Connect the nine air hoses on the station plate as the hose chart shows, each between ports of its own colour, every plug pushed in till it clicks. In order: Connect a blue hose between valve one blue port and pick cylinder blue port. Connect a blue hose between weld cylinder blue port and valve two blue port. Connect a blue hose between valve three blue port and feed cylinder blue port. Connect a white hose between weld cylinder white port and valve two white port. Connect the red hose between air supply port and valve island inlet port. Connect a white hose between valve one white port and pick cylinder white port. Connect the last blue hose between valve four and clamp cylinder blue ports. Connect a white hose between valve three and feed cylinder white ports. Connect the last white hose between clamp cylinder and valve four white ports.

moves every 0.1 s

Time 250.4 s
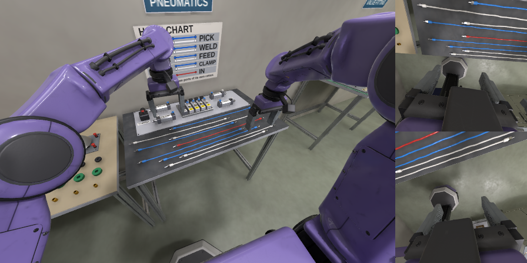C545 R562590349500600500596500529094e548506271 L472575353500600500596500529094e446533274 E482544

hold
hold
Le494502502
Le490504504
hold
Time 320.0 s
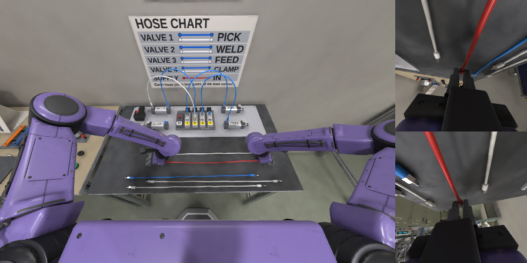C555 R593660317559581496508499600013e612561285 L435659315435576494509500400013e414559304 E500554

R475458508502511523500e525487468 L482458509502491487500e449474470
R465461513503511523500e515490478 L475461514502490486500e445479464
R456464518503511523500e506490489 L470463518502490485500e444485459
R447468522504511522500e497490500 L466467521503490485500e447493457
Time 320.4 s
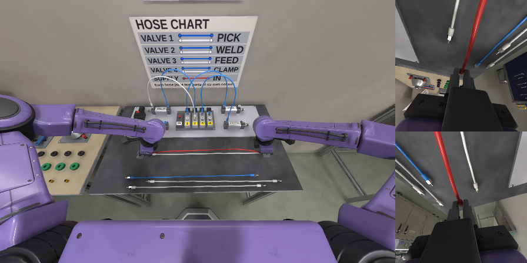C555 R582648321536593493521499598013e618558276 L427646320450586490520500402013e396552293 E500554

R441471525505512521500e491490509 L462471524503491485500
R435475527506511520500e485491516 L461475526504491485500
R432479529506511520500e481493520 L460479529504491485500
R430484530506511519500e478495523 L461482532505491485500
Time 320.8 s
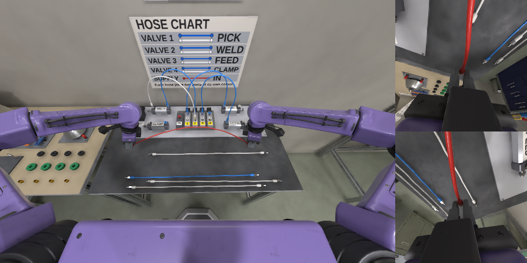C555 R561640330514599496533499594013e614554281 L415638329466594489530499404013e382553280 E500554

R429486532506510519500e475498525 L462485533505492486500
R429489533507510518500e473500526 L464488534506492486500
R429491533508510517500e471502526 L466490535506492487500
R429493534508510516500e469504526 L468493537507492486500
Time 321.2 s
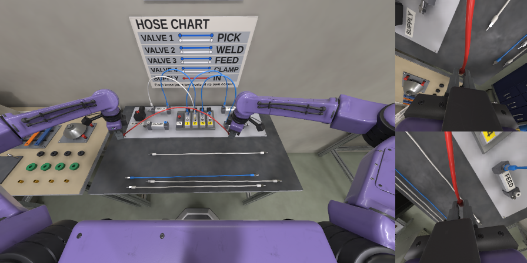C555 R538636341495600503544500590013e606554289 L404634340483598492538499408013e376557273 E500554

R429494534508510516500e468506525 L471494539507492486500
R430496535509510516500e467508524 L473496541508492486500
R430497536510510516500e467510522 L477497543508491486500
R432499537511510517500 L480499545509491485500
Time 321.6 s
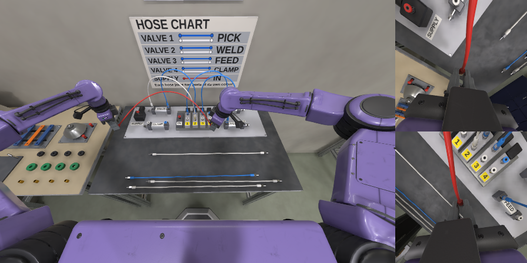C555 R516634352479597514553500585013e595556297 L395633353499600499547499412013e376559274 E500554

R433501538512511517500 L484501546510491485500
R435504540513512517500 L489503549511490484500
R436505541514512517500e462516516 L494505551512490484500
R440507541515512517500 L500507552513489483500
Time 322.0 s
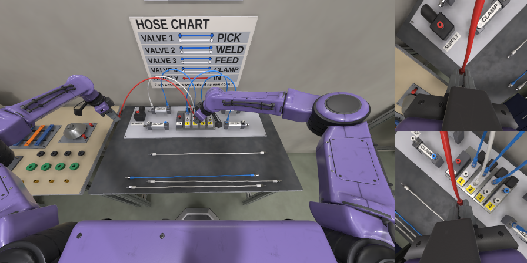C555 R495635365465589530564499577013e583559304 L391634369517598511556499417013e380562280 E500554

R445507540515513517500 L505508551514489482500
R452509537516513516500 L510510548515489482500
R459510534515513515500e466516507 L514511545516489483500
R466512529512513512500e467520506 L517513541516488483500
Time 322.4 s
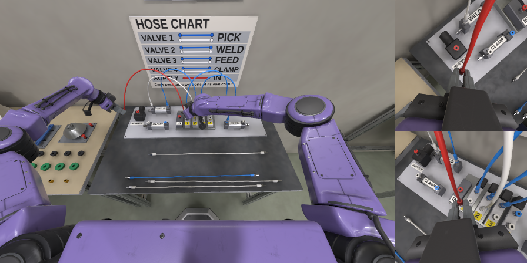C555 R480637378457576549575500566013e570564307 L394637384533590529565500424013e385568286 E500554

R472513526509513508500 L520513537517488483500
R479515522506513504500 L521515533517489483500
R484516519504513502500 L521516528516490484500
R489517514502510501500 L517516522514491488500
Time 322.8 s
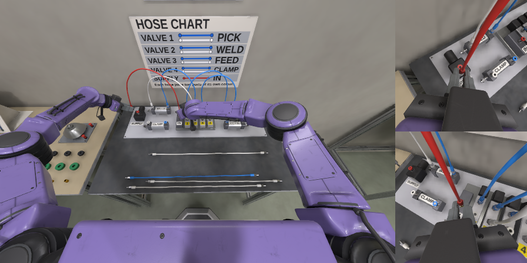C555 R472642385460570559583500555013e560570308 L400641395544576548574500433013e386575288 E500554

R492515510501508500500 L513514516510493491500
R496511506 L509510509506496495500
hold
hold
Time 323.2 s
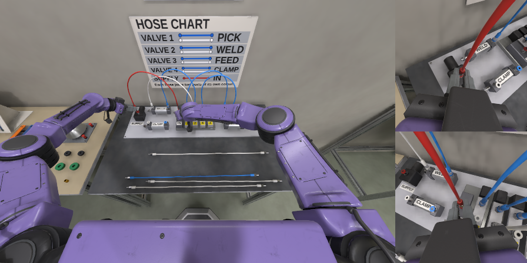C555 R471645387464570562586500551013e555574308 L403644398545570555577500436013e387580288 E500554

hold
hold
hold
R499501500 L501501499
R499503500500500501500 L501503499
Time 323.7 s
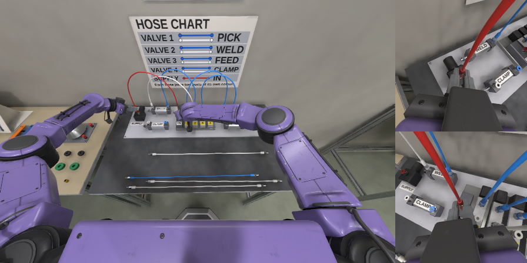C555 R471646387464570562586500550013e554574308 L403645398546570555577500436013e387580288 E500554

R498504500 L501504499
R499506500 L500506500501500499500
R499506500 L500506500
R500507500 L500507500
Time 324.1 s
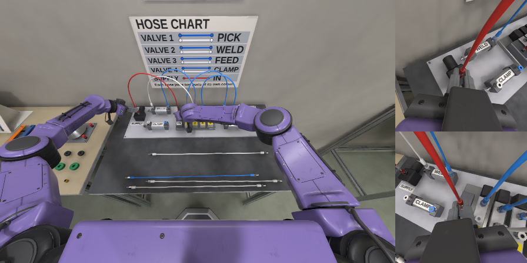C555 R470647387463569562586500551013e554575308 L403647398546569556577500436013e387581288 E500554

R500507500 L500506500500500500500
R501508500 L500507499
R500509500 L501508499
R500509501 L501509499
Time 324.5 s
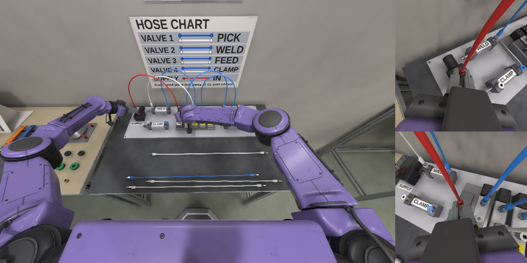C555 R470649388463569562586500550013e553576308 L403648398546569556577500437013e387582289 E500554

R500509501 L501510499
R500510500 L501510499
R500512500 L501511499
R500514500 L501513499
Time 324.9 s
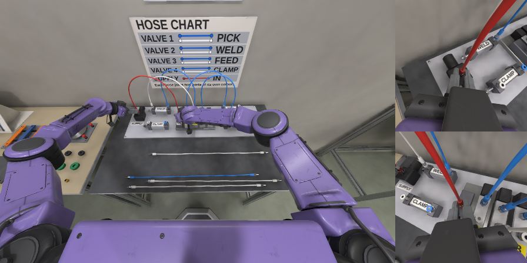C555 R470650389463568563586500550013e552577309 L402649399546568557578501437013e388583290 E500554

R500514500 L501514499
hold
hold
hold
R499505500 L501505500
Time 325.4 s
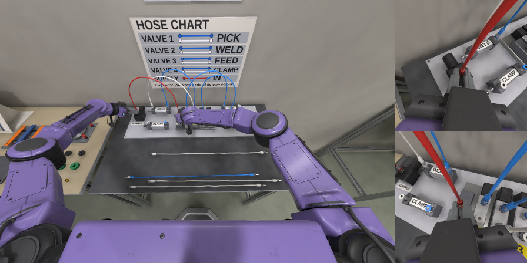C554 R470651389463568563586500550013e552578309 L402650399546568558578501437013e388584290 E500554

R499501500497500499514 L501501500497501501514
R499500500498499499513 L501501500497501501513
L500499500
hold
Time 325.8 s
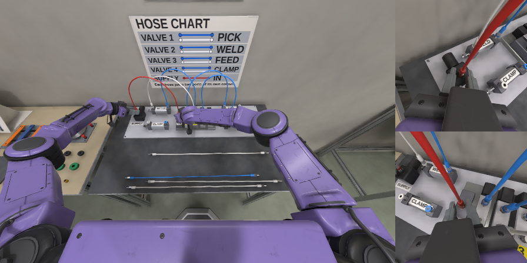C555 R470651387463569562586501551026e553577307 L403651398546569555577500436026e389583288 E500554

R502497498499500500500e503501500 L500496497500500500500
R504495495498500499500 L496494493
R508492491495500497500 L491492488
R513489485490500494500 L485489480
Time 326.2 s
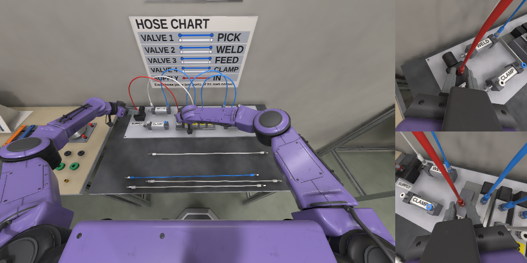C555 R471650387463570561586501551026e554576308 L402649397546569555577500436026e386582287 E500554

R517487478485499491500 L481488473499501501500e476489475
R522488473482497488500 L480488466496503504500e476489474
R526489471481493487500 L481489464492506507500e481486476
R530492471482489487500 L483493462489509510500e485485482
